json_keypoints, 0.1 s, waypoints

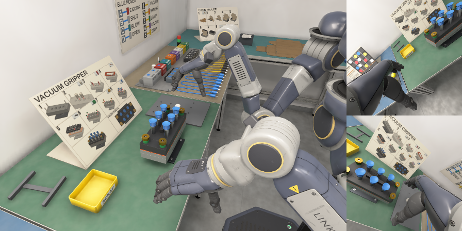R 492 -57 1019, 0 0 -100, 100 0 0, 96, tips 15 -12 123, 21 106 124, 4 106 125, -13 107 122, -28 104 102. L 336 358 999, 0 0 -100, -100 0 0, 96, tips 15 12 123, 21 -106 124, 4 -106 125, -13 -107 122, -28 -104 102. Base. Camera 260 630 1411, 32 -75 -57, -92 -40 0
{"right": {"points": [492.0, -56.6, 1139.0, 433.6, -57.0, 1019.2, 549.6, -57.0, 1018.8], "thumb": [14.9, -11.9, 123.1], "index": [21.1, 105.6, 124.2], "middle": [3.9, 106.2, 125.3], "ring": [-12.6, 106.7, 121.6], "little": [-28.2, 104.3, 102.2]}, "left": {"points": [336.9, 358.1, 1118.5, 278.5, 357.6, 998.8, 394.5, 357.6, 998.3], "thumb": [15.0, 12.0, 123.1], "index": [21.1, -105.6, 124.2], "middle": [4.0, -106.2, 125.3], "ring": [-12.6, -106.9, 121.5], "little": [-28.2, -104.4, 102.2]}, "base": [0.0, 0.0, 0.000]}

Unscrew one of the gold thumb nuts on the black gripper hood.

{"right": {"points": [490.9, -58.0, 1139.2, 432.8, -58.1, 1019.3, 548.8, -58.1, 1019.1]}, "left": {"points": [335.9, 356.8, 1119.2, 277.7, 356.6, 999.3, 393.7, 356.6, 999.2]}, "base": [29.6, 33.1, 0.000]}
